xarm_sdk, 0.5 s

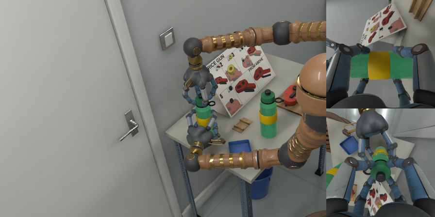R 725 57 241, 0 0 -100, 84 -55 0, 52, tips 0 -36 179, 36 0 178, 0 36 178, -35 0 178. L 726 56 117, 45 -90 0, -63 -32 -71, 96, tips 0 60 178, 55 1 178, -2 -56 178, -60 -2 178. Base. Camera -222 1047 1363, 60 -48 -64, -73 -66 -19
right.set_servo_cartesian([725.3, 56.7, 240.9, -179.9, 0.0, 56.6])
right.set_gripper_position(225)
right.move_thumb(0.0, -35.8, 178.6)
right.move_index(36.3, 0.1, 178.2)
right.move_middle(-0.5, 35.5, 178.4)
right.move_ring(-35.5, -0.5, 178.2)
left.set_servo_cartesian([725.7, 55.7, 116.8, -90.0, -45.1, -153.6])
left.set_gripper_position(417)
left.move_thumb(0.0, 59.6, 178.2)
left.move_index(55.2, 1.0, 177.9)
left.move_middle(-1.6, -56.0, 177.9)
left.move_ring(-59.5, -1.9, 178.3)
base.move(0.0, 0.0, 0.0)

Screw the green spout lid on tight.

right.set_servo_cartesian([725.6, 56.5, 240.0, -179.9, -0.1, 35.6])
right.set_gripper_position(160)
right.move_thumb(0.0, -20.0, 171.9)
right.move_index(16.4, 0.2, 169.1)
right.move_middle(0.5, 14.6, 168.6)
right.move_ring(-15.4, -3.2, 169.2)
left.set_servo_cartesian([725.9, 55.3, 116.8, -89.9, -45.1, -153.5])
left.set_gripper_position(353)
left.move_thumb(0.0, 47.0, 175.4)
left.move_index(40.3, -9.7, 173.9)
left.move_middle(9.3, -41.1, 173.6)
left.move_ring(-44.4, 9.9, 175.3)
